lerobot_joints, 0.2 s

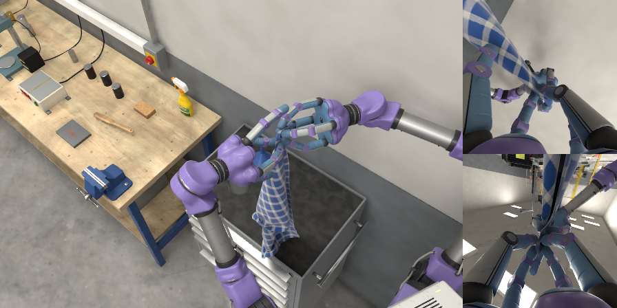R joints 13 142 102 43 58 23, 541 -234 737, 54 84 11, -70 37 62, 19, tips 0 -19 179, 17 1 178, 0 19 180, -17 0 178. L joints 106 -17 38 -140 122 14, 550 -201 711, -25 -93 -28, 97 -25 -5, 1, tips 0 8 180, 116 0 177, 0 -13 182, -116 0 177. Camera 166 390 1640, 40 -43 -81, -80 -60 -7
{"right_j1.pos": 13.5, "right_j2.pos": 142.4, "right_j3.pos": 101.6, "right_j4.pos": 42.7, "right_j5.pos": 58.4, "right_j6.pos": 22.9, "right_grip.pos": 10, "right_thumb_x.pos": 0.0, "right_thumb_y.pos": -19.2, "right_thumb_z.pos": 178.9, "right_index_x.pos": 16.8, "right_index_y.pos": 0.5, "right_index_z.pos": 178.0, "right_middle_x.pos": 0.0, "right_middle_y.pos": 19.4, "right_middle_z.pos": 179.8, "right_ring_x.pos": -17.2, "right_ring_y.pos": -0.2, "right_ring_z.pos": 178.3, "left_j1.pos": 106.0, "left_j2.pos": -17.4, "left_j3.pos": 38.2, "left_j4.pos": -140.1, "left_j5.pos": 121.9, "left_j6.pos": 14.4, "left_grip.pos": 0, "left_thumb_x.pos": 0.0, "left_thumb_y.pos": 7.8, "left_thumb_z.pos": 180.0, "left_index_x.pos": 115.8, "left_index_y.pos": 0.2, "left_index_z.pos": 177.3, "left_middle_x.pos": 0.1, "left_middle_y.pos": -12.5, "left_middle_z.pos": 182.3, "left_ring_x.pos": -115.7, "left_ring_y.pos": 0.0, "left_ring_z.pos": 176.9}

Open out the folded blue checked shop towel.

{"right_j1.pos": 13.5, "right_j2.pos": 142.4, "right_j3.pos": 101.6, "right_j4.pos": 42.7, "right_j5.pos": 58.3, "right_j6.pos": 22.9, "right_grip.pos": 9, "right_thumb_x.pos": 0.0, "right_thumb_y.pos": -18.2, "right_thumb_z.pos": 178.9, "right_index_x.pos": 19.4, "right_index_y.pos": -0.4, "right_index_z.pos": 178.1, "right_middle_x.pos": -0.1, "right_middle_y.pos": 17.6, "right_middle_z.pos": 178.2, "right_ring_x.pos": -16.1, "right_ring_y.pos": 0.0, "right_ring_z.pos": 178.3, "left_j1.pos": 106.0, "left_j2.pos": -17.4, "left_j3.pos": 38.2, "left_j4.pos": -140.1, "left_j5.pos": 121.9, "left_j6.pos": 14.4, "left_grip.pos": 0, "left_thumb_x.pos": 0.0, "left_thumb_y.pos": -3.2, "left_thumb_z.pos": 172.9, "left_index_x.pos": 115.7, "left_index_y.pos": 0.2, "left_index_z.pos": 177.4, "left_middle_x.pos": 0.1, "left_middle_y.pos": 7.4, "left_middle_z.pos": 170.3, "left_ring_x.pos": -114.7, "left_ring_y.pos": 0.0, "left_ring_z.pos": 176.9}
